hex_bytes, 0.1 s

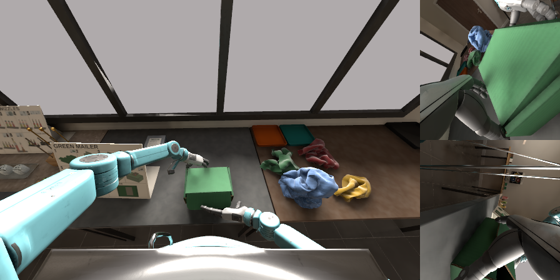R 65 693 221, -25 56 79, -97 -9 -24, 96, tips 40 -31 112, 27 135 107, 5 154 101. L -72 681 398, -1 98 17, -100 0 -8, 83, tips 15 2 125, 21 -96 126, 4 -95 125. Base. Head 0 49. Camera 1599, 0 75 66, 100 0 0

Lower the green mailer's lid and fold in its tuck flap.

7D68018148157CF7FC000800800800800800800800800800800800800800800800236800800800800800800800800800800800800800800
